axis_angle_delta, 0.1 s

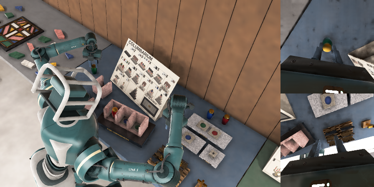R 430 -251 201, 0 0 -100, 18 -98 0, 45. L 381 467 67, 0 0 -100, 74 -67 0, 29. Base. Camera -144 -752 1308, 39 53 -75, 83 -56 4

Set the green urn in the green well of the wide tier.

left position: 0.0 0.0 0.0; rotation: 0.41 -0.91 0.06 0.1; gripper: 2.0
